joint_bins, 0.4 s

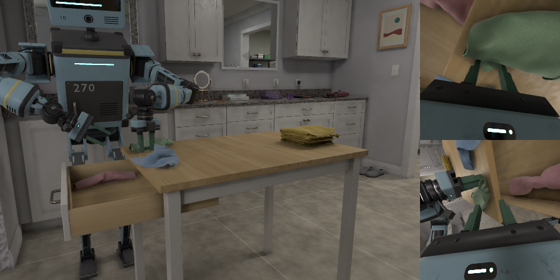R joints 112 38 -123 113 37 -1 -62, 437 -14 822, 14 84 -52, 1 -53 -85, 40. L joints 87 31 -77 97 65 -90 84, 493 141 774, 0 0 -100, -37 93 0, 41. Torso joints 406. Base. Camera 1630 -150 1017, -87 45 -18, 46 89 -1

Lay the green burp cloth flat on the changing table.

128 128 128 128 128 128 128 92 128 128 128 128 128 128 128 73 128 128 128 128
